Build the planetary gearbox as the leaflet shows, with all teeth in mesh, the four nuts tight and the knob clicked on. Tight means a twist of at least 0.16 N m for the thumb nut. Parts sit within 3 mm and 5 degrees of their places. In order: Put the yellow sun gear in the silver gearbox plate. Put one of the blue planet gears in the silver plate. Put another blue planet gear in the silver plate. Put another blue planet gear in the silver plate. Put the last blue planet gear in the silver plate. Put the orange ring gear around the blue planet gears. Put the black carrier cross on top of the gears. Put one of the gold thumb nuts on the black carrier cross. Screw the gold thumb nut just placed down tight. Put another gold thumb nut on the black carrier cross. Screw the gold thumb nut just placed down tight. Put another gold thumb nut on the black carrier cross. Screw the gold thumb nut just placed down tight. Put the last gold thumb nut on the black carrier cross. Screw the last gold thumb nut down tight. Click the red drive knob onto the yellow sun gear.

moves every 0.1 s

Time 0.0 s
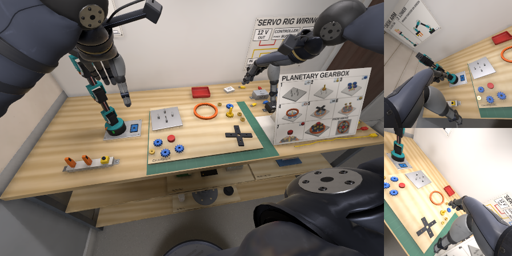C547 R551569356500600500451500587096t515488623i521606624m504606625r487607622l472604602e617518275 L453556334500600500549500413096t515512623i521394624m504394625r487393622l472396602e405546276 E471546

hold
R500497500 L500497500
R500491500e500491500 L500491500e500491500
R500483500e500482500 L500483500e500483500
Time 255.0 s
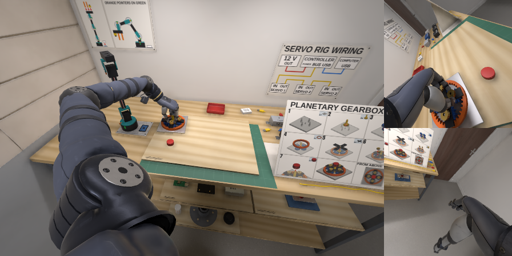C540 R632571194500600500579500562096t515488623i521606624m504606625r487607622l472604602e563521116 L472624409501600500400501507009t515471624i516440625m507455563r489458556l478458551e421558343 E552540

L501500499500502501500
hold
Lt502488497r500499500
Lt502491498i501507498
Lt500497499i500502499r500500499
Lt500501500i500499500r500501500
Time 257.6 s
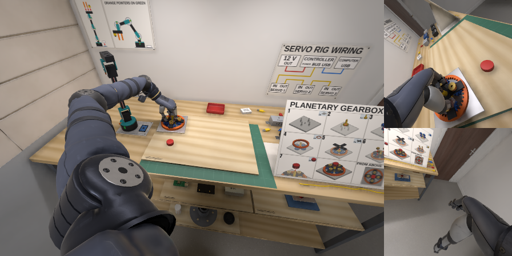C540 R632571194500600500579500562096t515488623i521606624m504606625r487607622l472604602e563521117 L468624412500600500400500508014t513473624i514430625m506457574r490459566l479461559e423561344 E552540

L497500487t502502501
L496500484i501505499
R500500500 L494500484i502508499
L496500486i502511499
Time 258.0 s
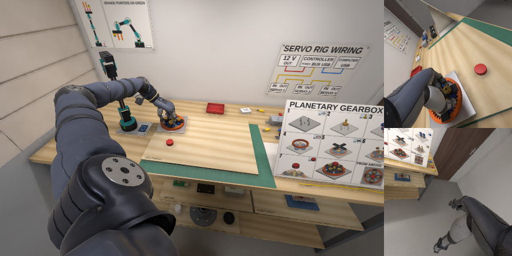C540 R632572195500600500579500562096t515488623i521606624m504606625r487607622l472604602e562521117 L467624407500600500400500508019t515475625i514424626m506456574r490459566l479461559e418556341 E552540

L510500491i502512499
L525500496i501509499
R501500500 L523500503i499500500
R501500499 L511500510i499496500
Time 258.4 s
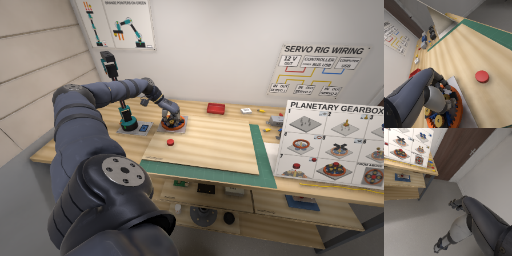C540 R632571195500600500579500562096t515488623i521606624m504606625r487607622l472604602e563521117 L474624405500600500400500509013t515475625i516436625m506456574r490459566l479461559e419557342 E552540

L503500513
L502500514
L504501516t494498499
L504501515t493495499
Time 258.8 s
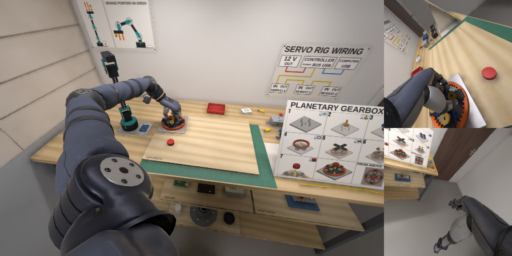C540 R632571195500600500579500562096t515488623i521606624m504606625r487607622l472604602e563521117 L475625411500600500400500508020t518480625i515432625m506456574r490459566l479461559e424561345 E552540

L491501509t494493498
L475501503t498496499
L476499496t501500500
L488499490t502501501
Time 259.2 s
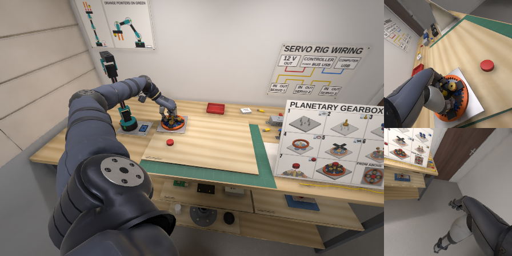C540 R632571194500600500579500562096t515488623i521606624m504606625r487607622l472604602e563521117 L468625412500600500400500508015t513473624i515430625m506456574r490459566l479461559e423561345 E552540

L497500487
L497500485i501506500
R499500499 L495499484i502509499
L496499485i502511499
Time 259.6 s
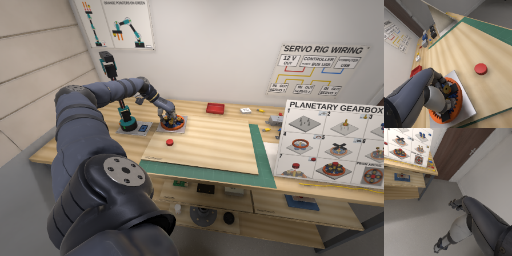C540 R632572195500600500579500562096t515488623i521606624m504606625r487607622l472604602e562521117 L467625407500600500400500508019t514474625i514424626m506456574r490459566l479461559e418556341 E552540

L511500490i502513499
L525500496i501509499
L522501503i499500500
L510500510i499496500
